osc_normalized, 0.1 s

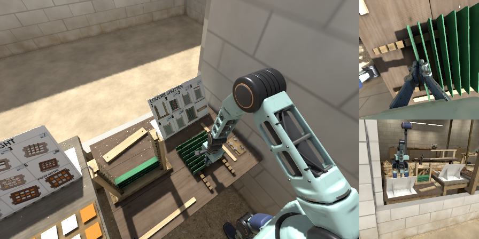R 433 -65 59, -1 0 -100, 100 -1 -1, 4. Base. Camera 225 285 948, 50 -34 -79, -55 -83 1

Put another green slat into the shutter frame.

[0.003, 0.008, 0.100, 0.000, 0.000, 0.000, 1.00, 0.000, 0.000, 0.000]
